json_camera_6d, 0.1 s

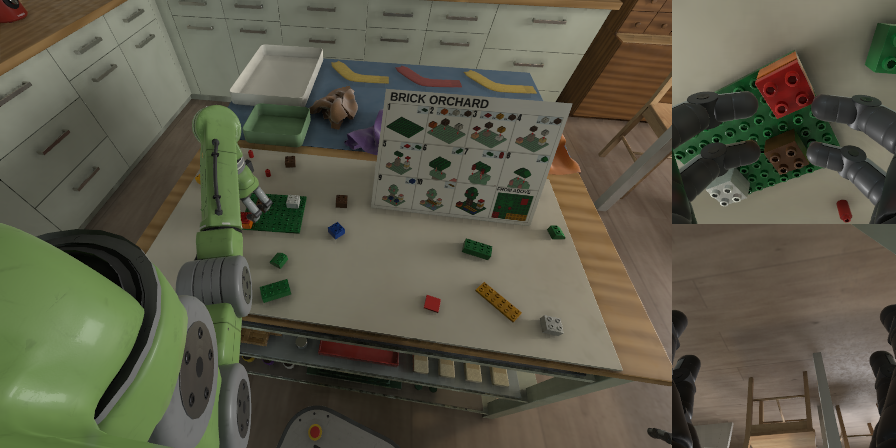R 593 449 521, 20 64 74, 28 -76 59, 126, tips 18 -74 147, 18 74 147, -18 74 147, -18 -74 147. L -225 -35 786, 2 59 81, -83 -44 34, 32, tips 18 24 130, 18 -24 131, -18 -24 131, -18 24 130. Base. Head 24 52. Camera 1511, 0 -61 -79
{"right": {"position": [0.593, 0.449, 0.521], "rotation": [-0.938, -0.092, 0.335, 0.283, -0.759, 0.586], "gripper": 0.126, "thumb": [0.018, -0.074, 0.147], "index": [0.018, 0.074, 0.147], "middle": [-0.018, 0.074, 0.147], "ring": [-0.018, -0.074, 0.147]}, "left": {"position": [-0.225, -0.035, 0.786], "rotation": [-0.557, 0.675, -0.484, -0.830, -0.442, 0.340], "gripper": 0.032, "thumb": [0.018, 0.024, 0.130], "index": [0.018, -0.024, 0.131], "middle": [-0.018, -0.024, 0.131], "ring": [-0.018, 0.024, 0.130]}, "base": [0.000, 0.000, 0.000], "head": [0.411, 0.909]}

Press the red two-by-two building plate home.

{"right": {"position": [0.593, 0.449, 0.521], "rotation": [-0.938, -0.091, 0.335, 0.283, -0.759, 0.587], "gripper": 0.126, "thumb": [0.018, -0.074, 0.147], "index": [0.018, 0.074, 0.147], "middle": [-0.018, 0.074, 0.147], "ring": [-0.018, -0.074, 0.147]}, "left": {"position": [-0.222, -0.033, 0.785], "rotation": [-0.759, 0.514, -0.399, -0.651, -0.598, 0.468], "gripper": 0.026, "thumb": [0.018, 0.022, 0.130], "index": [0.018, -0.019, 0.131], "middle": [-0.018, -0.019, 0.131], "ring": [-0.018, 0.019, 0.130]}, "base": [0.000, 0.000, 0.000], "head": [0.413, 0.909]}
